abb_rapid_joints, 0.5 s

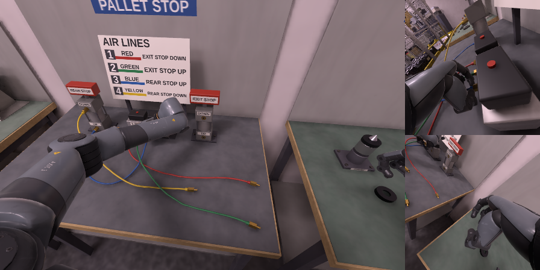R joints 6 39 28 138 66 -109 0, 431 -346 270, 0 0 -100, 90 44 1, 15, tips 17 24 108, 26 68 109, 6 44 75, -13 40 67. L joints 54 43 -66 64 43 -102 147, 640 395 40, 11 14 -98, 38 -92 -9, 0, tips 17 -36 106, 25 -56 109, 6 -44 69, -13 -40 61. Torso joints 708. Base. Head 14 44. Camera 129 20 617, 70 17 -69, 24 -97 0
T_ROB_R: MoveAbsJ [5.9,38.8,27.9,138.0,65.6,-108.7,-0.4], vmax, fine, tool0;
T_ROB_R: g_MoveTo 15.0;
T_ROB_R: Set_thumb [17.3,24.4,107.7];
T_ROB_R: Set_index [25.9,68.4,108.9];
T_ROB_R: Set_middle [5.6,43.6,74.9];
T_ROB_R: Set_ring [-13.1,40.1,66.8];
T_ROB_L: MoveAbsJ [54.5,43.2,-66.1,63.8,42.7,-102.3,146.7], vmax, fine, tool0;
T_ROB_L: g_MoveTo 0.0;
T_ROB_L: Set_thumb [16.6,-36.3,106.2];
T_ROB_L: Set_index [24.7,-56.1,109.4];
T_ROB_L: Set_middle [5.6,-43.9,69.0];
T_ROB_L: Set_ring [-13.2,-40.0,61.3];
Set_torso [707.5];
Set_base [0.0,0.0,0.0];
Set_head [13.9,43.9];

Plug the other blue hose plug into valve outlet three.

T_ROB_R: MoveAbsJ [6.1,38.9,27.4,137.5,65.4,-108.5,-0.5], vmax, fine, tool0;
T_ROB_R: g_MoveTo 15.2;
T_ROB_R: Set_thumb [17.3,24.2,107.7];
T_ROB_R: Set_index [25.8,68.5,108.9];
T_ROB_R: Set_middle [5.6,43.6,75.0];
T_ROB_R: Set_ring [-13.2,40.1,67.1];
T_ROB_L: MoveAbsJ [55.9,41.0,-66.8,59.7,42.7,-101.1,145.2], vmax, fine, tool0;
T_ROB_L: Set_thumb [19.6,-49.3,100.1];
T_ROB_L: Set_index [23.7,-40.6,99.6];
T_ROB_L: Set_middle [5.6,-43.9,64.9];
T_ROB_L: Set_ring [-13.2,-40.6,57.6];
Set_base [-0.1,0.0,0.0];
Set_head [13.8,43.9];
